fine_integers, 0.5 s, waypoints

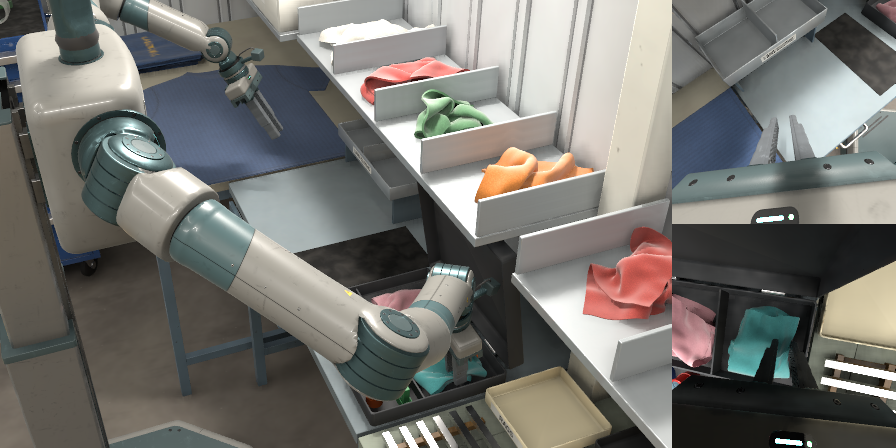R 597 -293 35, 18 14 -97, 3 -99 -13, 22. L 499 517 161, 43 -25 -86, -50 -87 0, 22. Base. Camera 7 -1286 1191, 28 77 -58, 94 -35 -2
59705,-29311,3475,-29924,-214,-2676,2162,49905,51726,16080,28076,-7538,7575,2170,0,0,0

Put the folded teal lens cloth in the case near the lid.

58091,-29728,8265,-30218,-150,-4479,2162,49896,51713,16089,28074,-7538,7576,2171,8,3,2
